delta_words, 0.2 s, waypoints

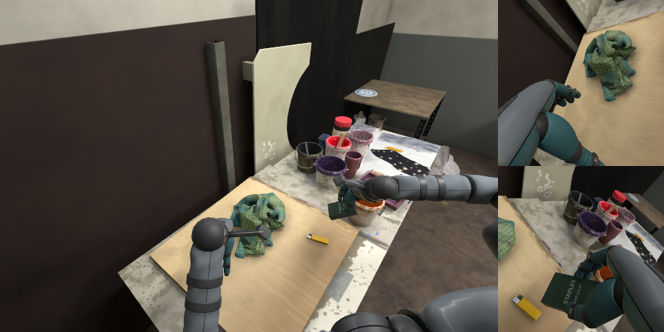R 300 586 588, -15 98 11, 19 -8 98, 40, tips 16 20 125, 23 72 125, 6 78 125, -10 43 56, -22 42 51. L -74 556 396, 0 100 0, 5 0 -100, 96, tips 15 12 123, 21 -106 124, 4 -106 125, -13 -107 122, -28 -104 102. Camera 803, -2 58 81, 100 3 0

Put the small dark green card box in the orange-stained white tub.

R right 42 up 3 away 36 tipright 6 close 15t501523494i499493499m500487497r500500500l500500500 L right 0 tipaway 0
